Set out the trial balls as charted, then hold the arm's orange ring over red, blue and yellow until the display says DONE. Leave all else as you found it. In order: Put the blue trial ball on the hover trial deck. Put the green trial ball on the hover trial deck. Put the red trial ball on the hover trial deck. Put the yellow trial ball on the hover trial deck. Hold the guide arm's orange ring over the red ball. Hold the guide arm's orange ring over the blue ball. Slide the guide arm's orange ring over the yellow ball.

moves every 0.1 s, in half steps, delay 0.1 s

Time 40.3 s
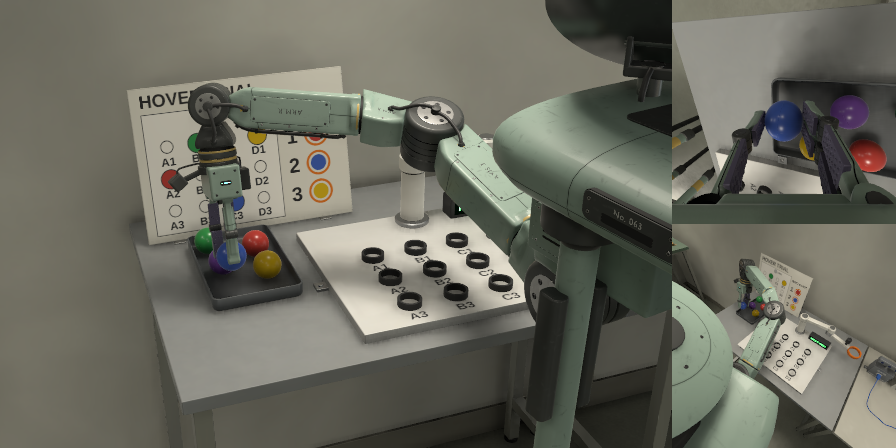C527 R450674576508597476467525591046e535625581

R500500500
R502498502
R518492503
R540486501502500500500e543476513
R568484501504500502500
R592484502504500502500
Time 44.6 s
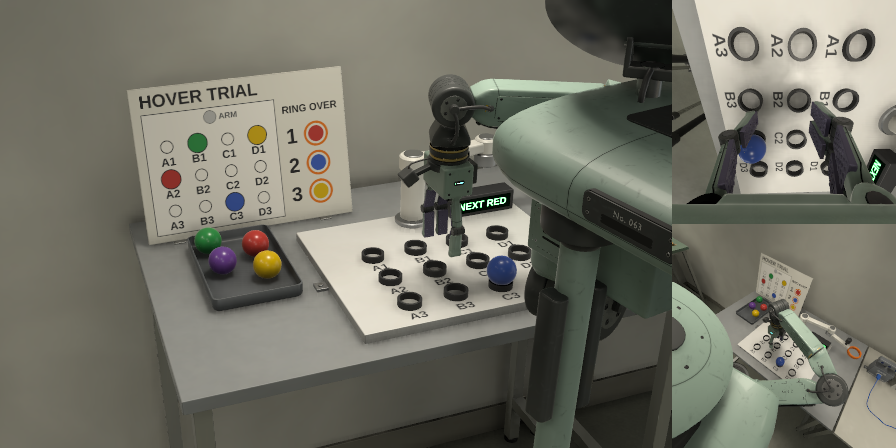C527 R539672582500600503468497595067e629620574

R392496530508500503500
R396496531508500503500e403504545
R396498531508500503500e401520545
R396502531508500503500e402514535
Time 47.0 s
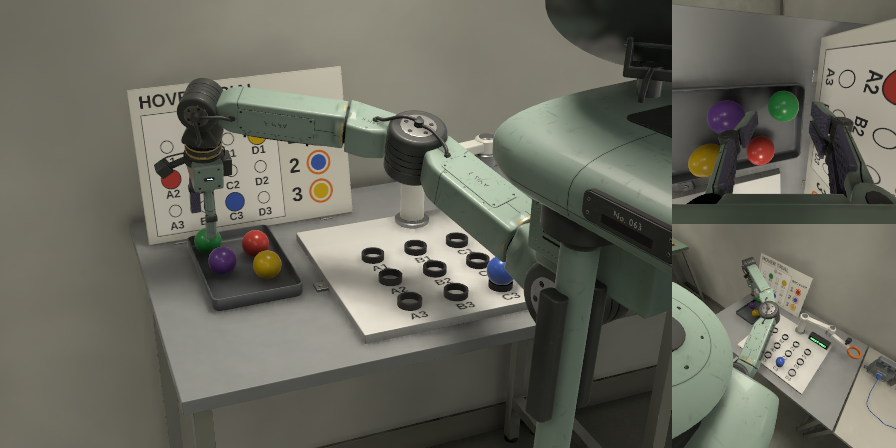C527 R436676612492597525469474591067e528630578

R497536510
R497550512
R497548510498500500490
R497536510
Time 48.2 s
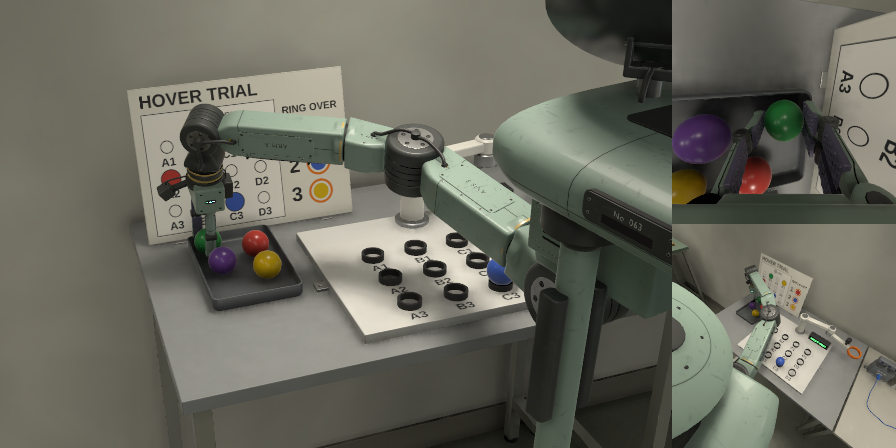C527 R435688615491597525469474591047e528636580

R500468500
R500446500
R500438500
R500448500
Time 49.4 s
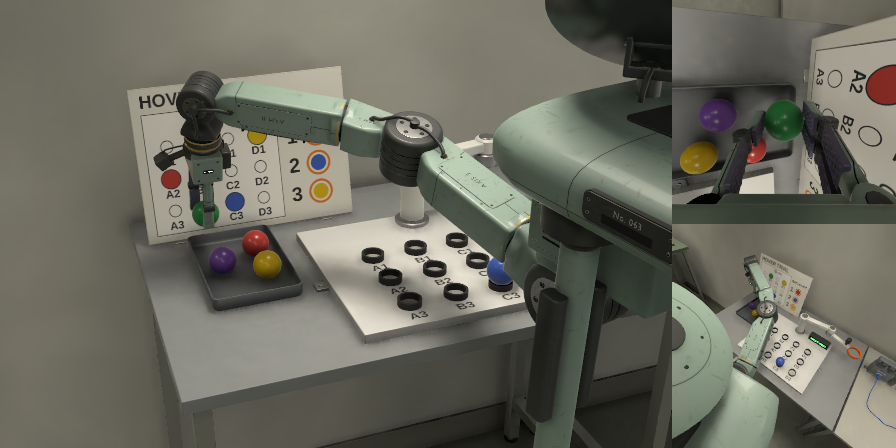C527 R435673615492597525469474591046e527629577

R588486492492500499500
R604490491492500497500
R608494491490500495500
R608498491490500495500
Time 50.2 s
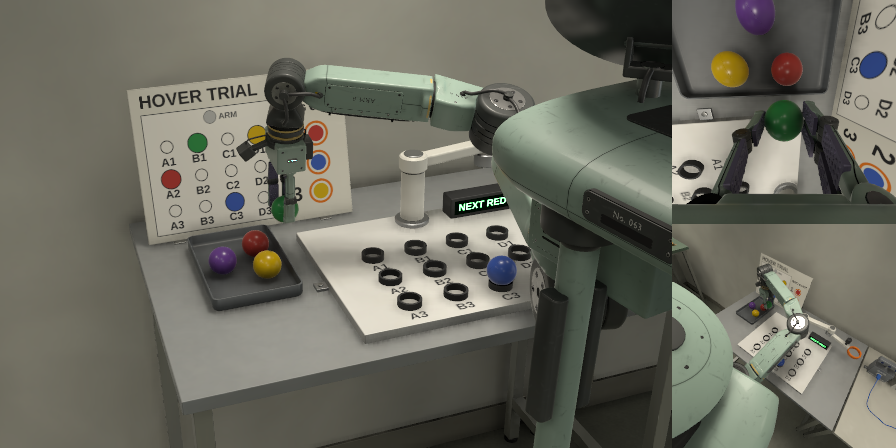C527 R475670611494599516468483593046e567623591

R608506493490500495500
R608508493490500497500e594516499
R608510493490500497500
R608512493490500495500
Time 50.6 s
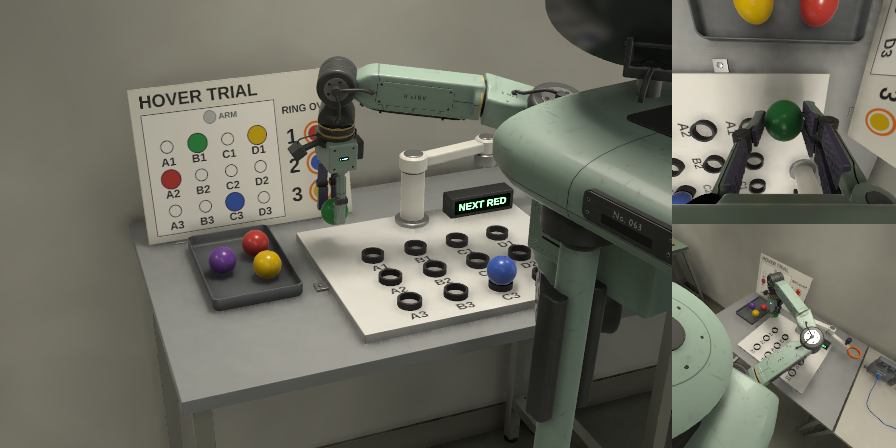C527 R498671610496600509467490594046e588625592

R608516493490500495500
R606520493490500497500
R600528495492500497500
R578534495
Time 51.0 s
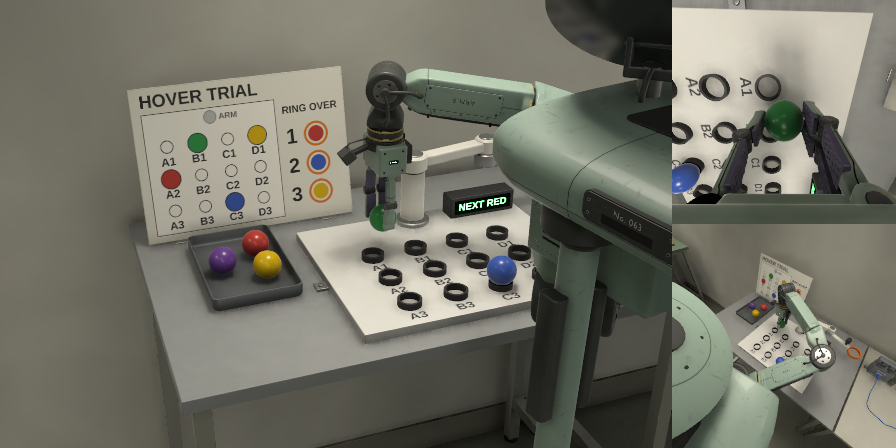C527 R520675609498600503467497594046e608628589

R550536497
R524532498498500498500
R508524499498500500521
R500512500
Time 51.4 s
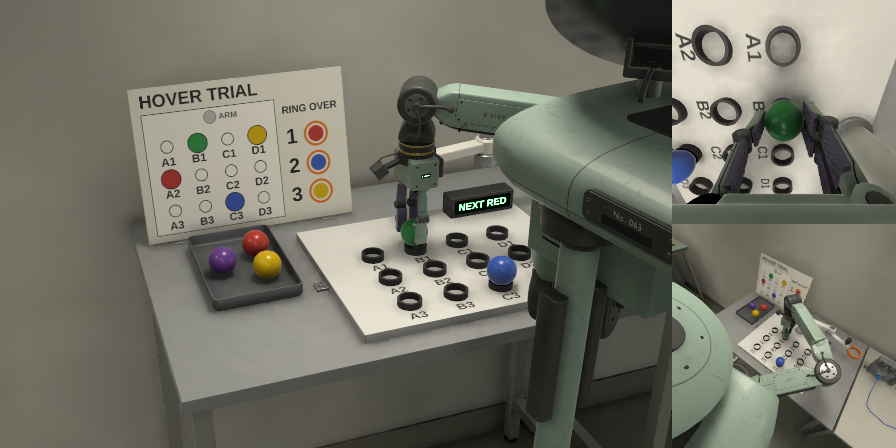C527 R531682608500600500467500594046e618633585

R500504500
hold
hold
hold
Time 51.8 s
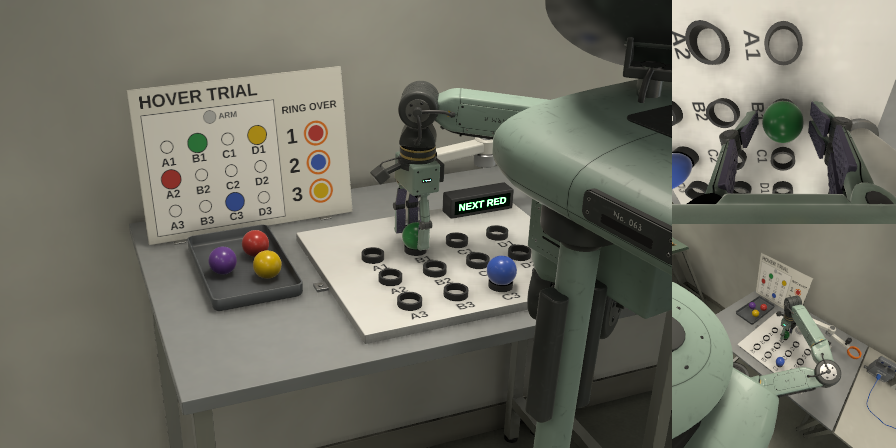C527 R532683608499600500467500594067e619634585

hold
hold
R498482500
R494466500
R472456502
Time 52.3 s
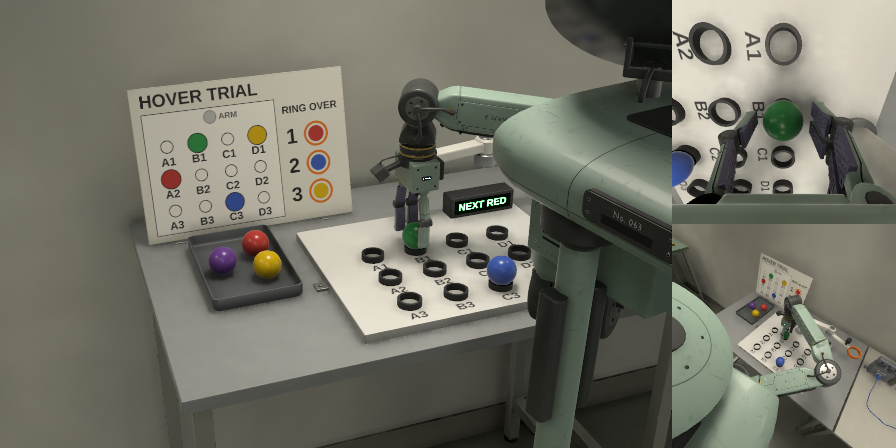C527 R531681608499600500467500594067e619633585

R448460504
R422468505500500498500
R406476507
R398484505
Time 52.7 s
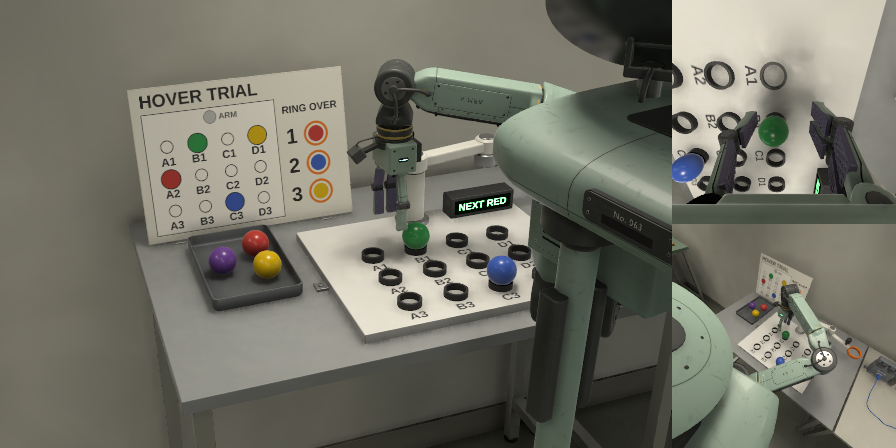C527 R519673609500600500467500594067e608628588

R396488505
R396494505
R392498507
R396502507
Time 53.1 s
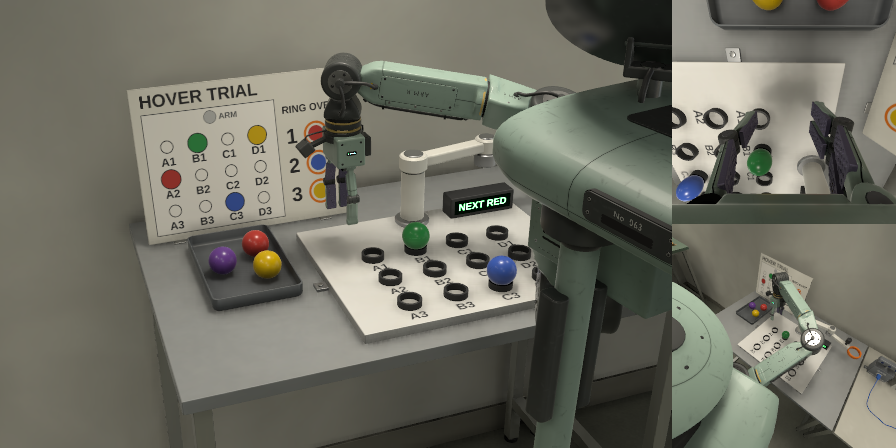C527 R497671610501600499467501594067e586626592

R394502507
R392506507
R396510507
R400514507
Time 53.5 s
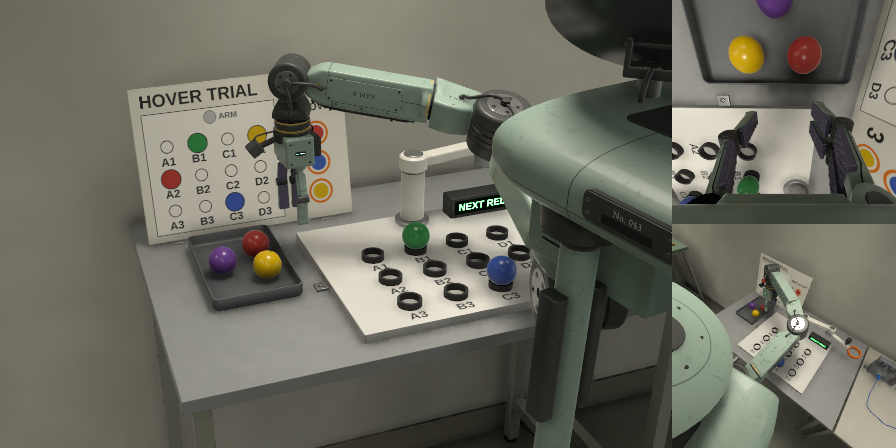C527 R475672611501600499467501594067e564626592

R412516506
R438518504
R462516505
R482512503
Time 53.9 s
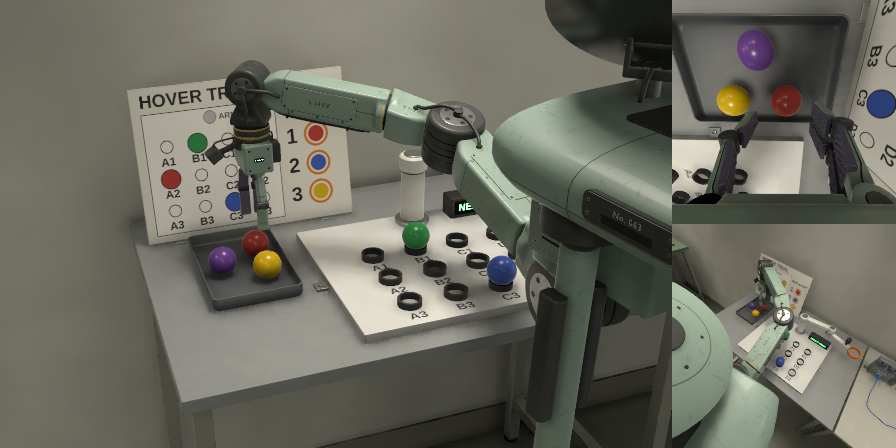C527 R458675612501600499467501594067e544629587

R494508502502500500500
hold
R500502500
hold
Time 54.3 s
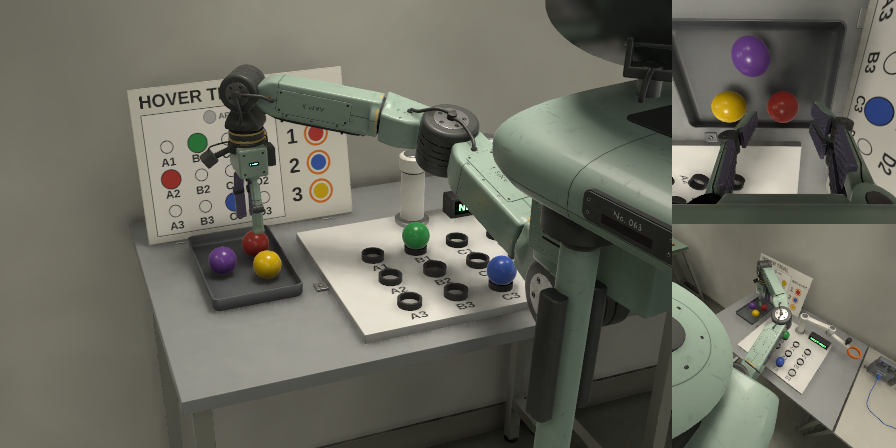C527 R457676612501600500467500594067e542630586

hold
R502518500500500502500
R502536498
R504550500
R502548500500500500490
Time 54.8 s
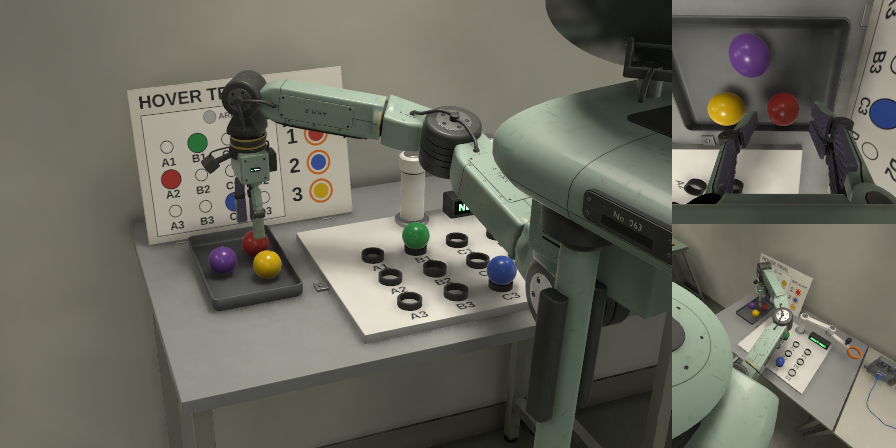C527 R457680612500600500467500594067e543632587

R500538500
R498524500500500500460
R500514500500500500460
R500506500500500500460
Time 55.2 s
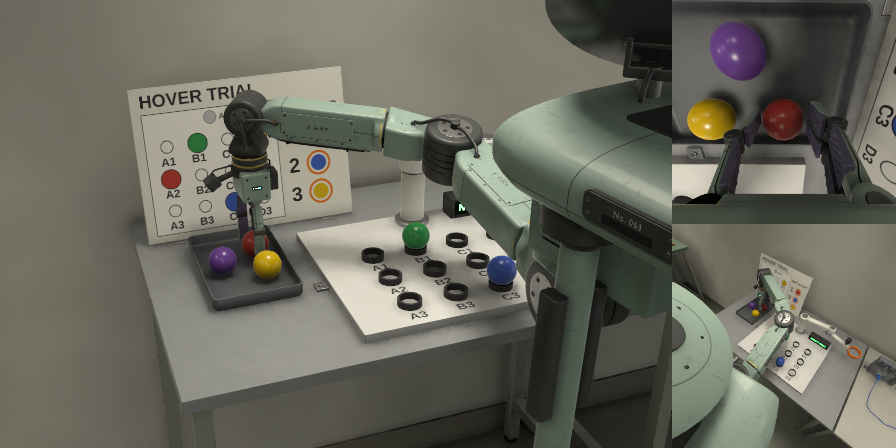C527 R457688612500600500467500594055e544636589

R500504500500500500490
R500502500500500500490
R500502500500500500490
R500500500500500500490
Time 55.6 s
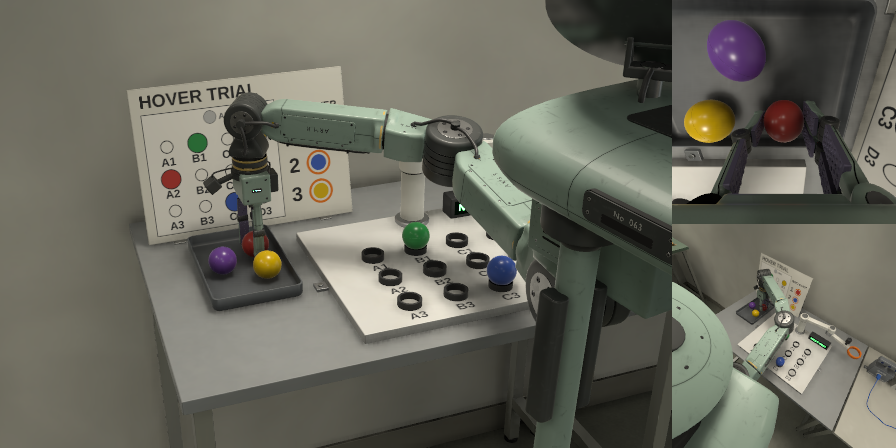C527 R457689612500600500467500594047e544636589

R500486500500500500490
R500468500
R500446500
R500438498
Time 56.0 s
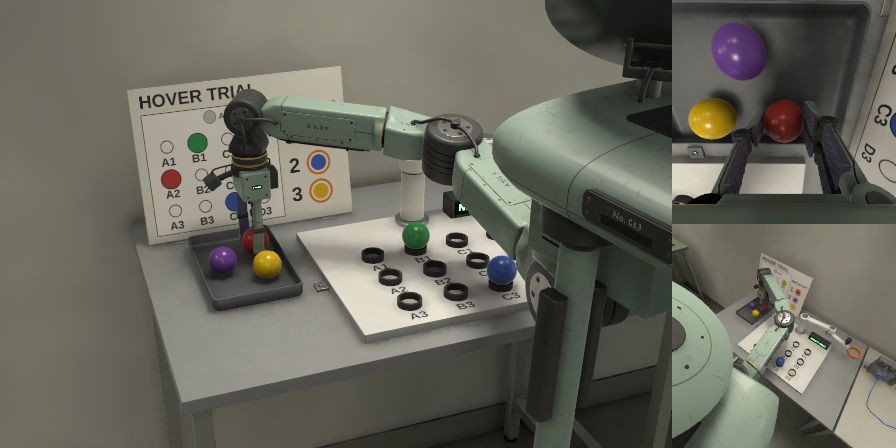C527 R457686612500600500467500594046e544635588

R500446498
R500464500
R500480502
hold
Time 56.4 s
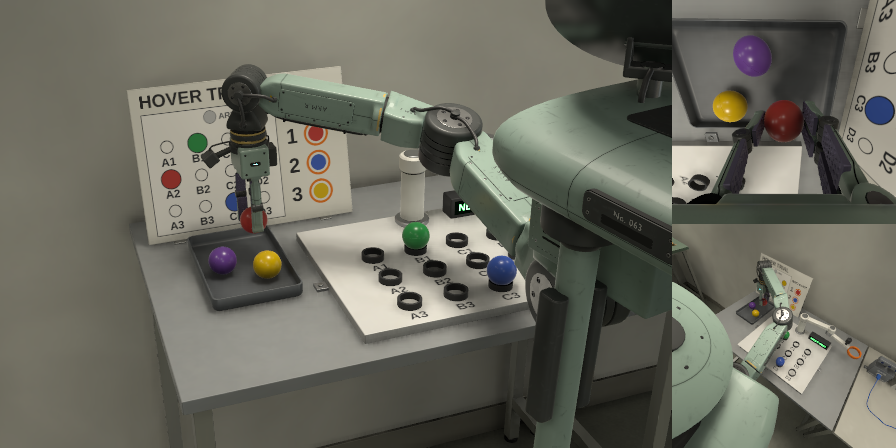C527 R457675612500600500467500594046e543630586

hold
hold
R517490491
R537480481
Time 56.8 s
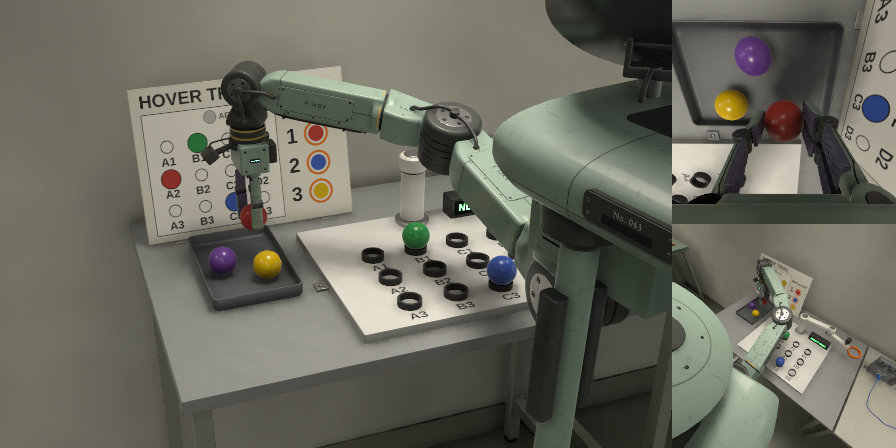C527 R458674611500600500467500594046e543629586

R562478470
R585486458498500500500
R599492451
R605496447
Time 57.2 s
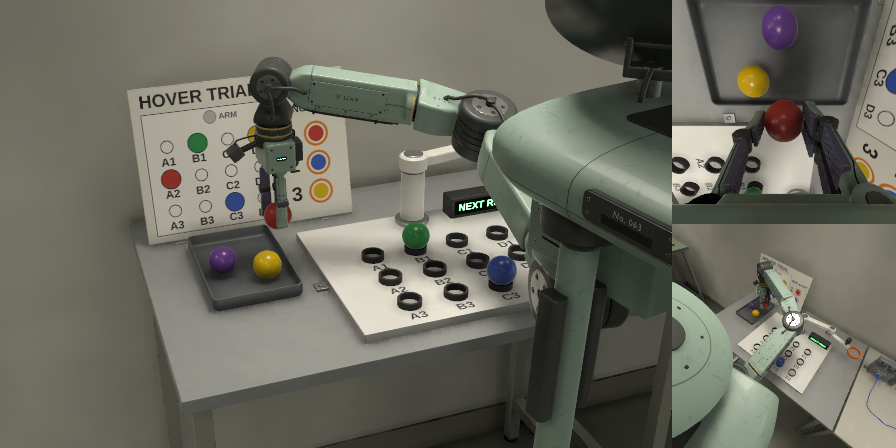C527 R472671604499600501467499594046e557626590

R603500447
R601506449
R605510447
R603514447
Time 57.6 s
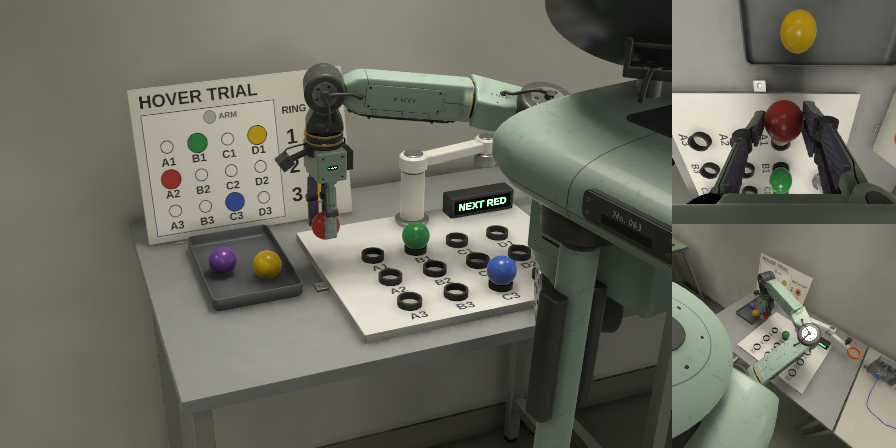C527 R494671594499600501467499594046e581624592

R599520449
R593528451
R574538463
R550542474498498498500
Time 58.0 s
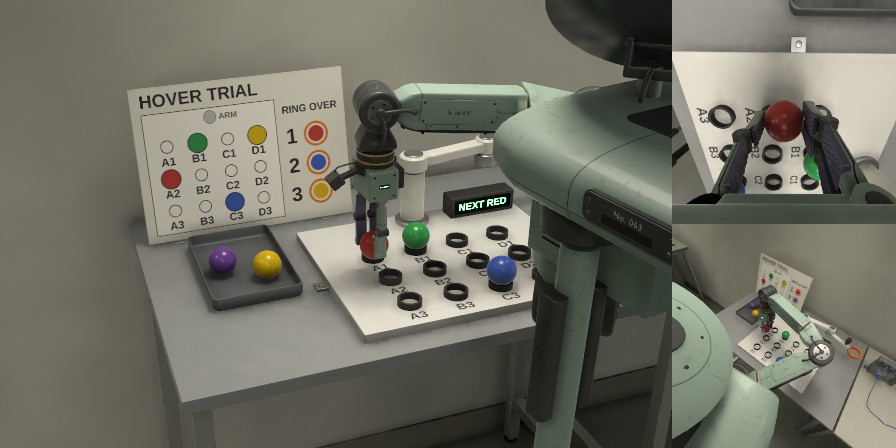C527 R514676583499600501467499594046e602625589

R525540486
R508528495498500498521
R500514500
R500504500
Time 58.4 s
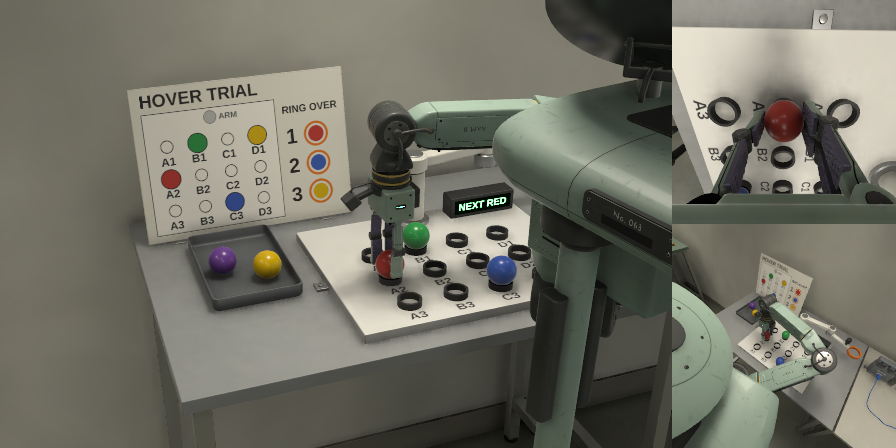C527 R519683581500600500467500594048e608629588

R500500500
hold
hold
hold
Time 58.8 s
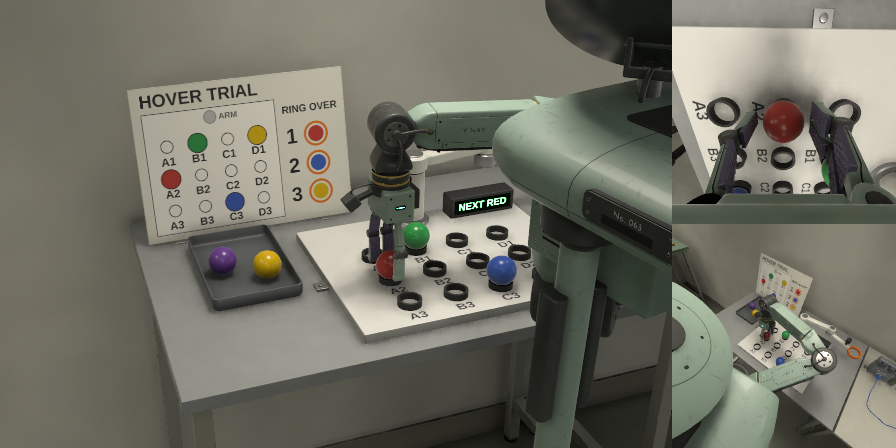C527 R519684581500600500467501594067e608629589

hold
R498482500
R494464502
R470454506
R445456512
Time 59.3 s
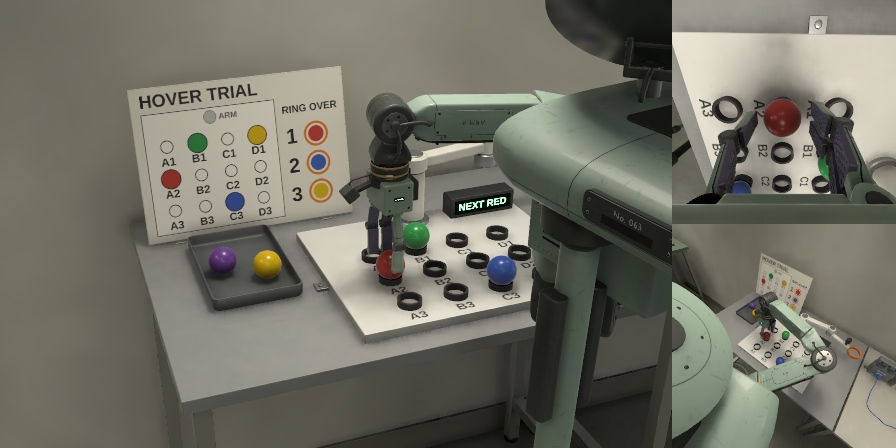C527 R517679581500600500467500594067e608627588

R419466516
R403476519
R395486521
R391494524502500502500
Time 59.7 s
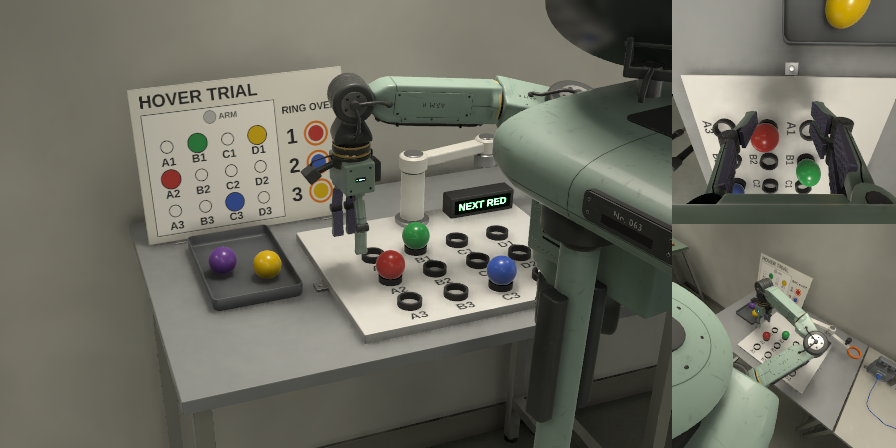C527 R500672584501600499467501594067e592623591

R391500524
R391504522
R399508521
R409514518
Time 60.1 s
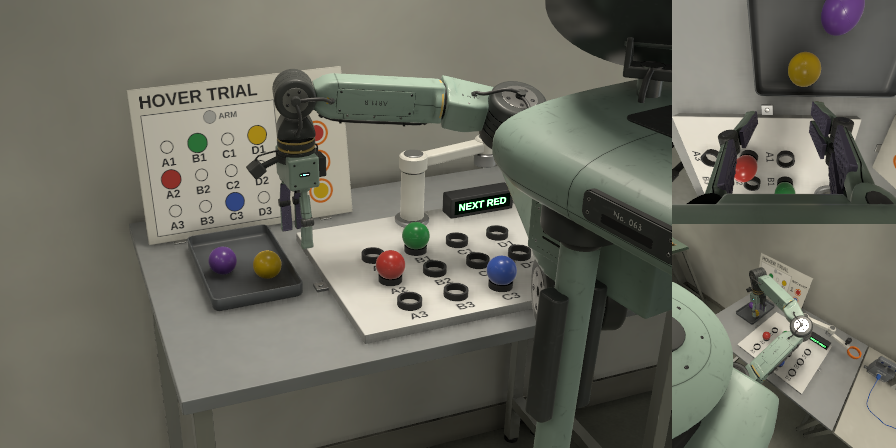C527 R477672589501600499467501594067e569623591

R435516515
R461518509
R480514505
hold
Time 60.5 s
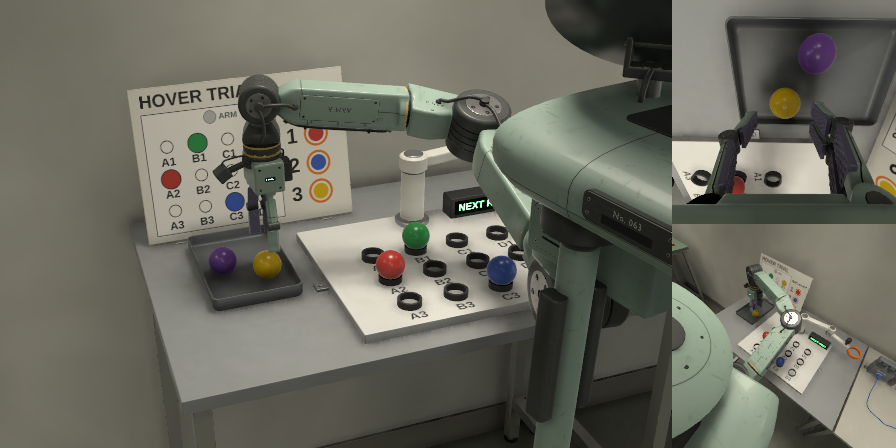C527 R465675591500600499467501594067e555625589

hold
hold
R494516500
R488534501
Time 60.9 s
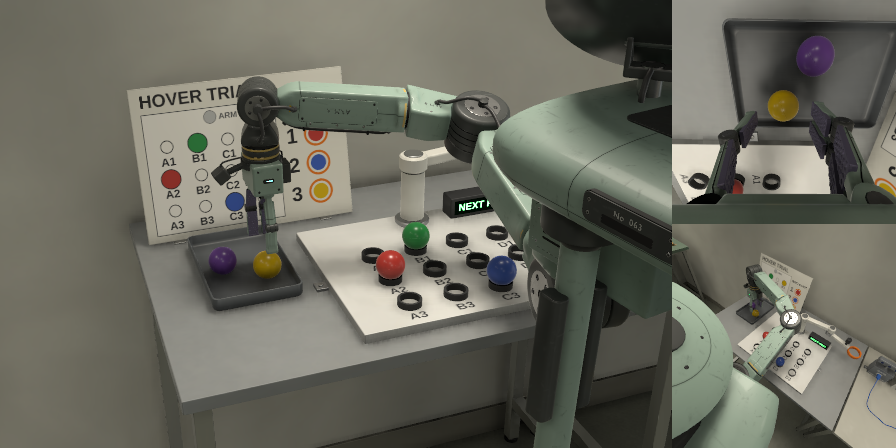C527 R464675592500600500467500594067e554626589

R490550501
R496556500502498500490
R498546500
R500528500500500502460
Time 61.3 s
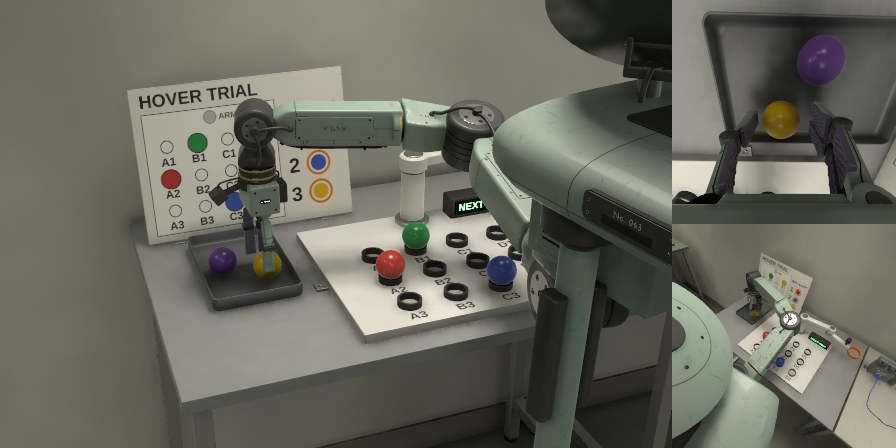C527 R463686592500600501466499594063e553630590

R500514500500500502460
R500508502500500500460
R500506500500500500490
R500506500500500500490
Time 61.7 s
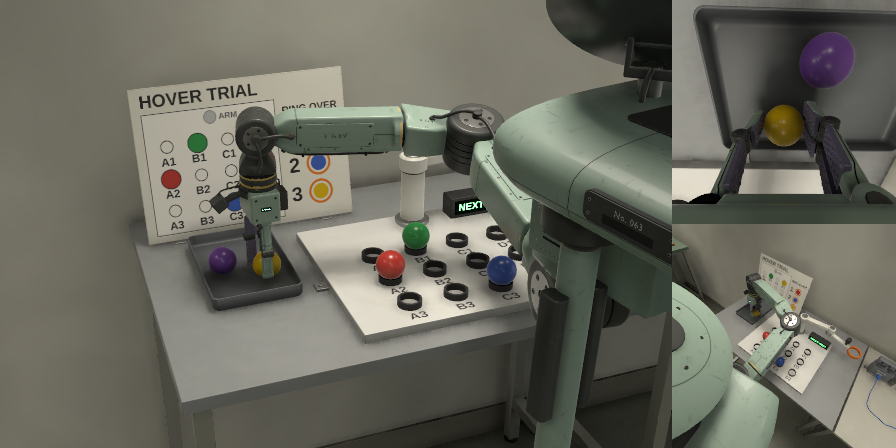C527 R462688591500600500466499594048e553632591

R500504500500500500490
R500502502500500500490
R500488500500500500490
R500470500
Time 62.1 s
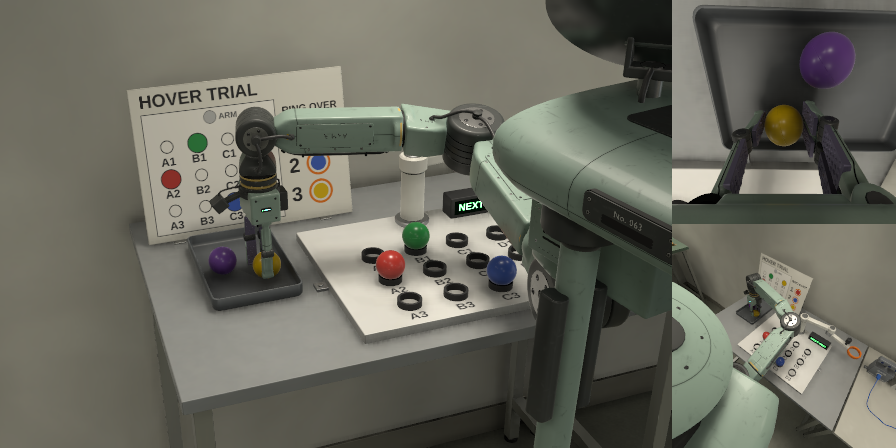C527 R463688591499600501466499594046e553632591

R500448500
R500438500
R500446500
R500462500
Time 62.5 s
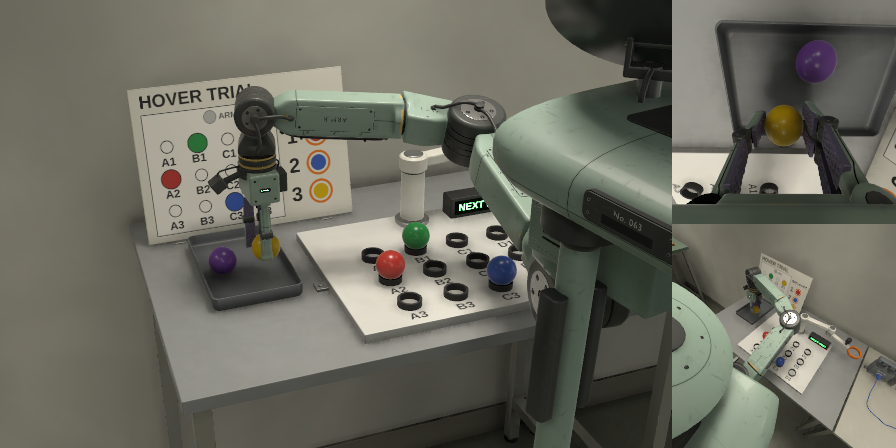C527 R463678592499600501466499594046e553628589

R500480500
hold
hold
hold
R514486503
